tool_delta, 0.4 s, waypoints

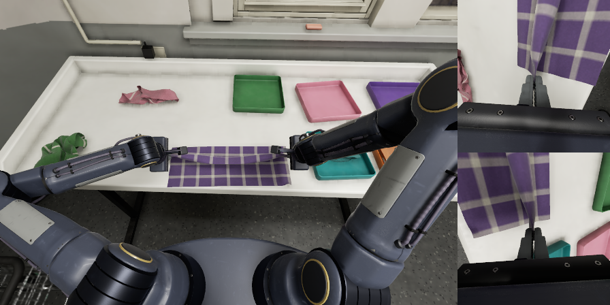R 228 664 439, 0 86 50, -1 -50 86, 2. L -225 665 433, 0 87 50, 1 50 -87, 3. Base. Head 0 56. Camera 746, 0 83 56, 100 0 0

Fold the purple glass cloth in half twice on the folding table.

R500503505502500500499 L500497505500500500498 B497500500 E496498
